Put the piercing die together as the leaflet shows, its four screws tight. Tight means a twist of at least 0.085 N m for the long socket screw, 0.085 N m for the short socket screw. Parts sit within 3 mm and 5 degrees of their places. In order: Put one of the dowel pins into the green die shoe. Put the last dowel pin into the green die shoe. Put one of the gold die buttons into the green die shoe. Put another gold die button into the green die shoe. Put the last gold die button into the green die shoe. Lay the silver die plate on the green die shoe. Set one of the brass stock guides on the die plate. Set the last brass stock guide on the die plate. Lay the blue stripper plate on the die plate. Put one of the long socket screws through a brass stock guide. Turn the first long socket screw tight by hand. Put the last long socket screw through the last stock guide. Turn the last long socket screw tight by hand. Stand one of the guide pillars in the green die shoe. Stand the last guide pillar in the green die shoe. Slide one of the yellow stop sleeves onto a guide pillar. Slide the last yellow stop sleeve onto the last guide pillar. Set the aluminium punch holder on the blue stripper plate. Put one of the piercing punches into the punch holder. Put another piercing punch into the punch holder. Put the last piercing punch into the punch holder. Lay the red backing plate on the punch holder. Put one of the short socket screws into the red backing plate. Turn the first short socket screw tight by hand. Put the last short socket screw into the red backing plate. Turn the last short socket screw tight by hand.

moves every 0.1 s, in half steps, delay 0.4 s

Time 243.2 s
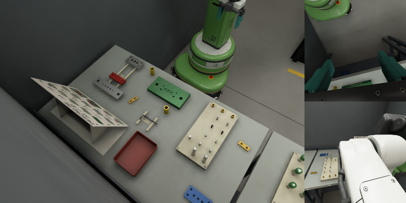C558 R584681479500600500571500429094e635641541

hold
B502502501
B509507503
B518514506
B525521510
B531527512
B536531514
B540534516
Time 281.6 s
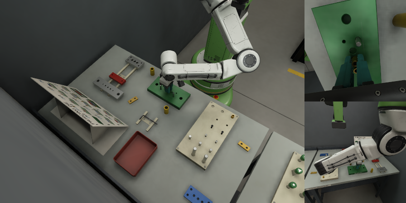C558 R506740419500600499438499421013e588677409

hold
R501498502
R501502502
R501504502
R500506500
R500506500
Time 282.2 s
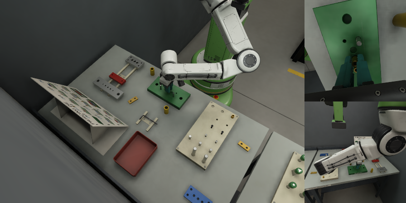C558 R506739419500600500438500421013e588676409

hold
hold
hold
R501502502
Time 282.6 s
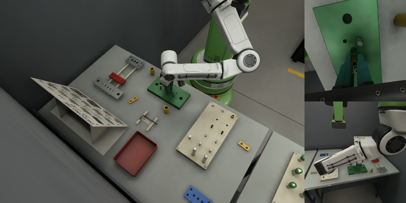C558 R506740419500600500438500421013e588677409

R501504502500500500510
R501504502
hold
hold
hold
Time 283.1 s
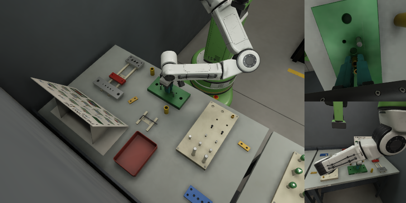C558 R506741419500600500438499421013e588677409

hold
R499496498
R500480500
R503460498
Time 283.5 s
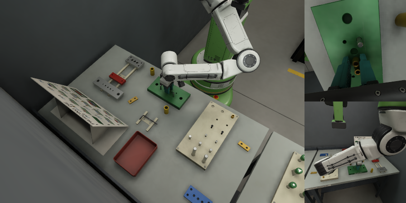C558 R506741419500600500438499421023e588677410

R520444490
R538436477500500500509
R563452465
R583476452
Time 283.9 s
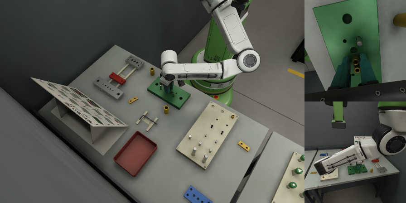C558 R506738419499600500438499421023e588677409

R595494448e590456549
R598502446e583460557
R598504446
R599504443
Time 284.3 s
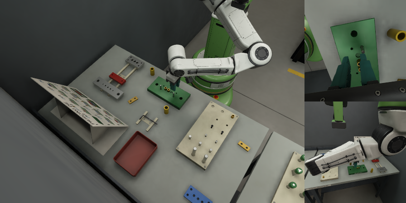C558 R516727413499600500438499421023e597669409

R599504443
R600504445
R598504446
R597504444
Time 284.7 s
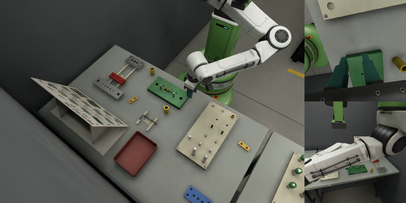C558 R540728400499600500438500422032e618657423

R597504444
R598504446
R591508450
R578514455
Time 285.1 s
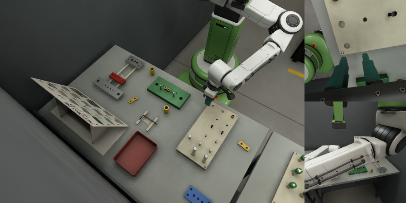C558 R558728390499600500438500422032e626651432

R551520469
R527522484
R510516494
hold
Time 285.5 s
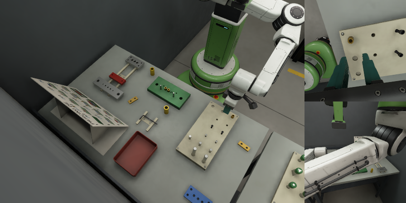C558 R580731377499600500438500422032e630648439

hold
hold
hold
R500514500
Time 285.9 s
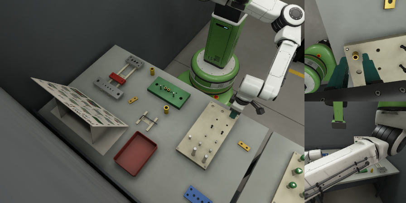C558 R584734375499600500438500421032e630649439

R500528500
R498532501
R498528501499500498500
R500516500
hold
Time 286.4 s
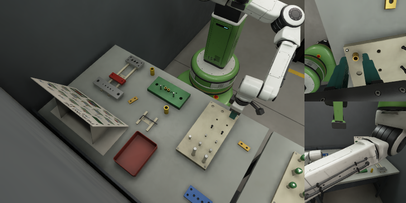C558 R584737375500600500438500421032e630651439

R500500500
R500500500500500500468
hold
hold
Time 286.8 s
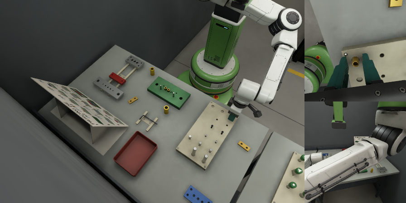C558 R584741375500600499438500421032e629653439

hold
hold
hold
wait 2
R498490501
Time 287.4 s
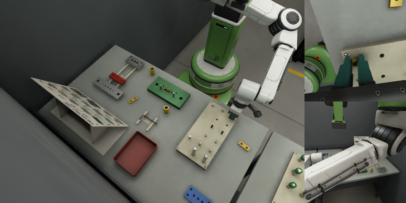C558 R584741375500600499438500421014e629653439

R498472501
R488456507
R471448517
R446456530e503474489
R424472541
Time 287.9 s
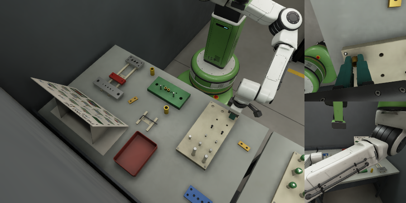C558 R584739375500600499438500421013e629653439

R410486549
R407492551
R405494552
R405496552
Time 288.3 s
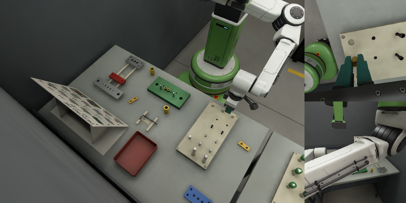C558 R573729381501600499438500421013e630647437

R408496553
R408496553
R405496552
R405496552
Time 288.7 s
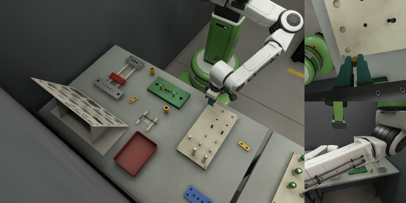C558 R555728391501600499438500421013e626650432

R405496552
R405496552
R412502548
R422510545
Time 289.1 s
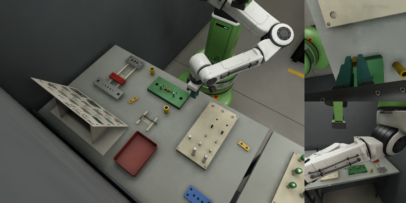C558 R533727403501600499438500421013e613659418

R441526533
R468542517
R490548506
R498540501
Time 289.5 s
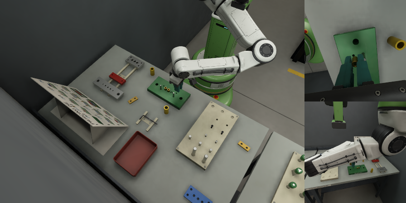C558 R516728413501600499438500421013e600666410

R498526501501500502500
hold
hold
hold
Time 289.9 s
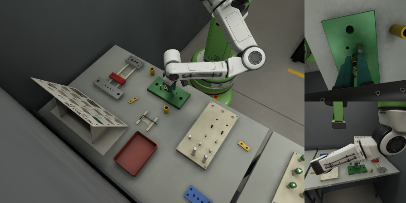C558 R510736416501600500438500421013e592673408

R502500499
R503502501
R501504502
R500506500
R500506500
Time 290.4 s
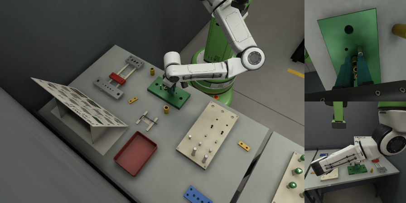C558 R509738416500600500438500421013e592674409

R500506500
R500506500
hold
hold
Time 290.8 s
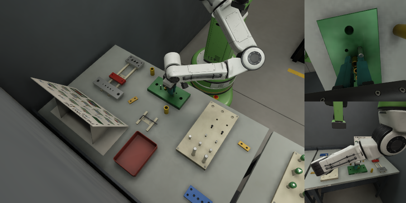C558 R510740416500600500438500421013e592674410

hold
R500502500
R500504500499500498510
hold
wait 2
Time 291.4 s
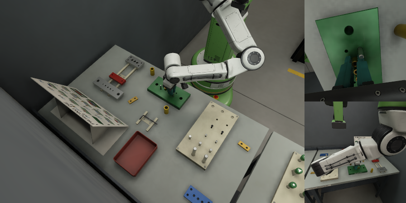C558 R510741416500600500438500421013e592674410

hold
hold
R500496500
R500482500
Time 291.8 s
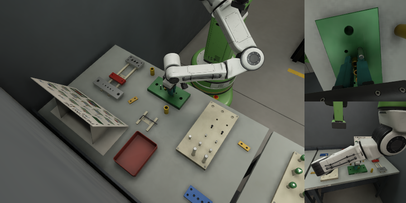C558 R510741416501600500438500421022e592675410

R499464503
R489448513
R476440526500500500540
R458452546500500500540
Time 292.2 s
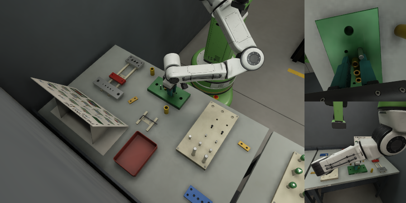C558 R510741416501600500438500421023e592675410

R443472564500500500540
R436490576500500500540e403518470
R433502580500500500540e391512470
R432506581500500500533e380504472
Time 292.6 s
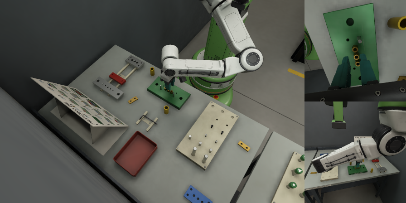C558 R506730420500600499438500421023e589673407

R429506580e379510484
R429504580e373502490
R430504582e378510506
R432504581e379504512
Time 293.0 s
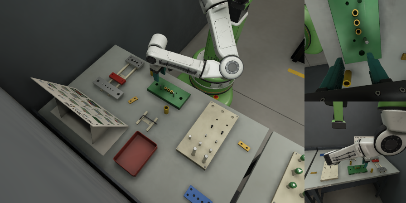C558 R492728436501600499438500421054e569676401

R431506579e380500521
R431506579e388506535
R431506579e401516548
R438512572e418518549
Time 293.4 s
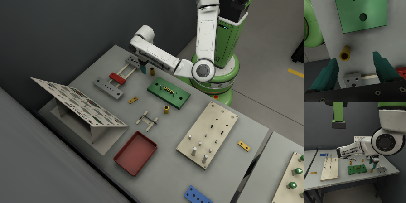C558 R475729455501600499438500421074e535678400

R447520560e436516545
R467524538e466512532
R484524519
R494514506
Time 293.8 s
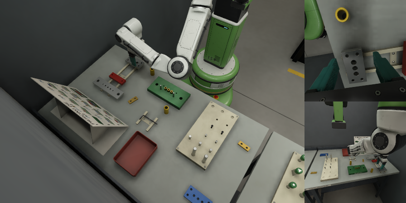C558 R462731470501600499438500421074e517679406

hold
hold
hold
R500510500
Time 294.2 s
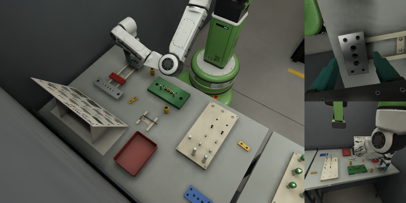C558 R456736477501600499438500421074e508682414

R500522500
R500530500
R500532500501500502500
R500528500
R501520502
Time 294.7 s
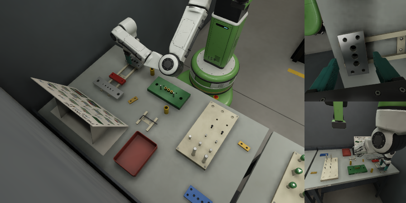C558 R456736477500600500438500421074e508683414

hold
R500502500
R499500498500500500468
hold
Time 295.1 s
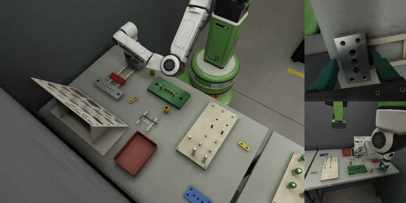C558 R456743477500600500438500421074e510685415

R500498500
hold
hold
hold
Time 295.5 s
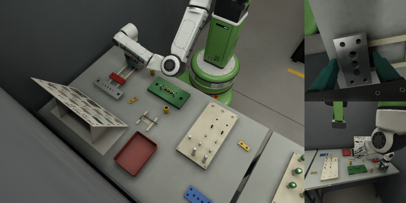C558 R456744477500600500438500421074e511685415

hold
hold
R500496500
R502480499
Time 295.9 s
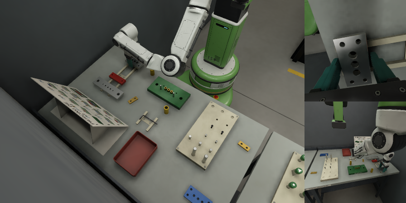C558 R456744477500600500438500421056e511685415

R502458496
R511434487
R524418474
R543430451e537470452
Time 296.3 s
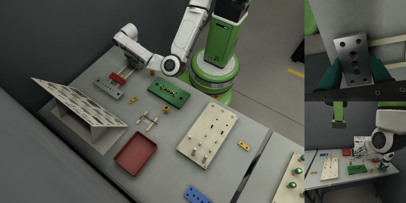C558 R456744477500600500438500421056e511685415

R558458433e569474444
R568480419e594476443
R573490416e609474449
R574496414e618472455
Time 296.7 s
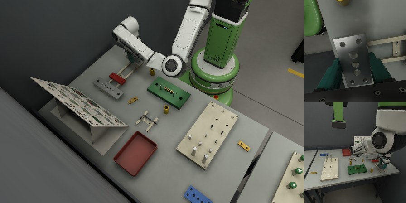C558 R461729471500600500438500421056e514680408

R574498414e622466462
R574496414e622460471
R574496414e623456480
R574496414e621452488
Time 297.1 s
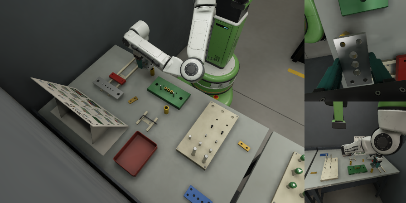C558 R474727456499600500438500421056e530676399

R573496416e617450497
R569498421e605452507
R560504429e590460514
R541512452e559478513
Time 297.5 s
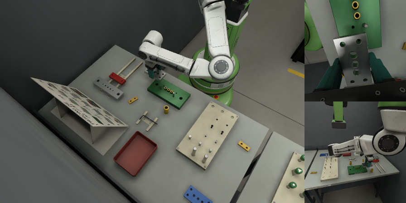C558 R492727435500600500438500421056e564666393

R521514473e529492510
R508508490e509498504
Re503498501
R500496500
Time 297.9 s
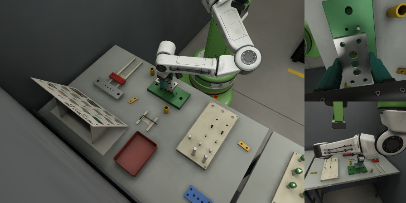C558 R504729421500600500438500421056e580659394

hold
hold
hold
hold
R500498500
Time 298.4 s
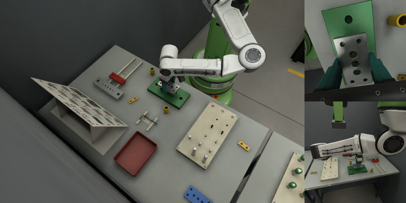C558 R506731419500600500438500421056e584658396

R498500501
R499504503
R501506502
R500506500
R500504500
R501504502
R501506502
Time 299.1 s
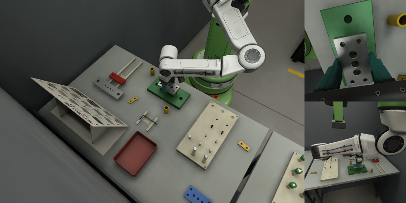C558 R506732419500600500438500421056e584659396

R500506500
R500506500
R500506500
R500506500
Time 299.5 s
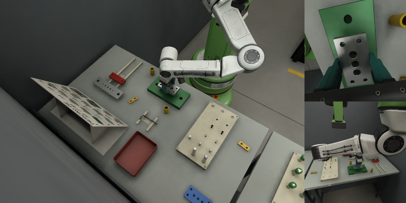C558 R506734419500600500438500421056e584660397

R500504500
R500504500
R500506500
R501506502
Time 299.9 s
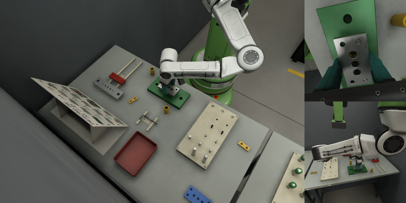C558 R506736419500600500438500421056e584661397

R501506502
R500506500
R500506500
R500502500
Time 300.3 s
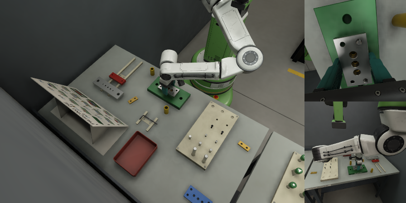C558 R506739419500600500438500421056e584662397

hold
R500498500
hold
hold
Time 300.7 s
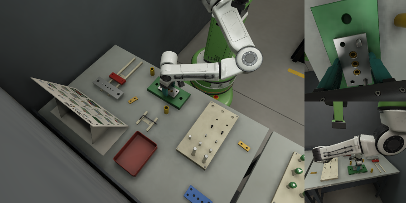C558 R506741419500600500438500421056e584663398

R500496500
hold
hold
hold
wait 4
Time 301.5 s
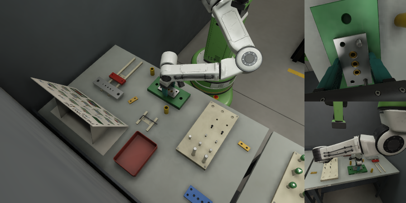C558 R506741419500600500438500421056e583663398

R500500500500500500510
R500500500500500500509
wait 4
R501494502
R502480499500498500500
R506466494500494500500
R523462479500486500500
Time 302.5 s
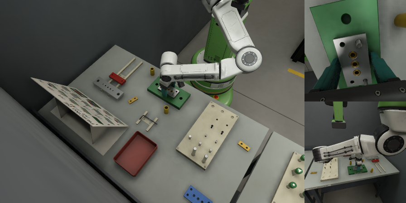C558 R506741419500600500438500421065e583663398

R542464461500476500509
R561476442500468500500
R571490432500464500500
R578498428500462500500
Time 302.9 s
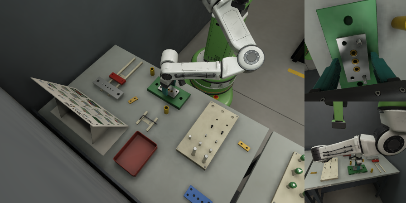C558 R508735417500600500442500418065e587660398

R578500428500462500500
R577500426500462500500
R578500428500462500500
R580500427500462500500
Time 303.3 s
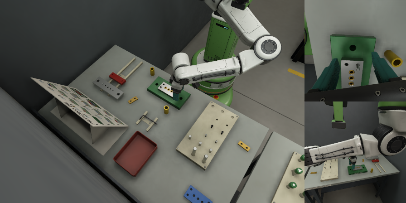C558 R520732405500600500462500408073e599655403

R580500427500462500500
R577500426499462498500
R576500429499462498500
R576500429500462500500e516490516
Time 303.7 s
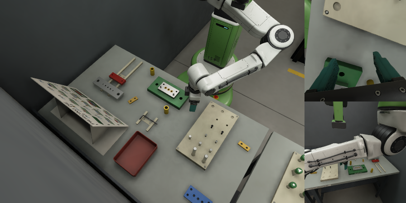C558 R537732390500600500490500401074e612652413

R578500428500462500500
R579498425499462498500
R578498428499462498500
R578500428500462500500
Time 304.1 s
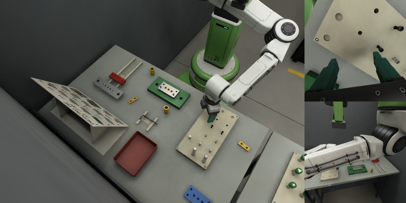C558 R554732374500600500518500402074e618651420

R577502426498462501500e491500489
R577504426497464499500
R573510431499466498500
R559528443499474498500
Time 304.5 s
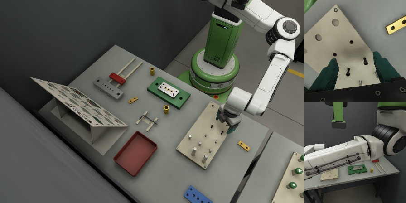C558 R571732358500600501545501411074e619650421

R545542459499484498500
R523544477
R508534490
R501518497
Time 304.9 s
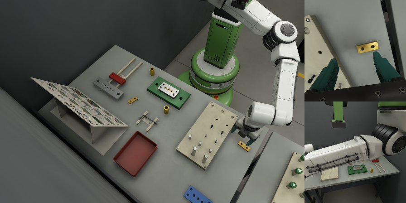C558 R587734343500600501567501426074e616651417

hold
R498500501
hold
R500502500
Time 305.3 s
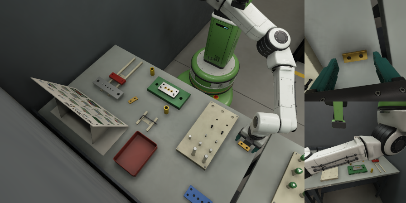C558 R592742339500600501570500429074e611656414

R498512501
R499520503
R499522503
R501518502498498501500
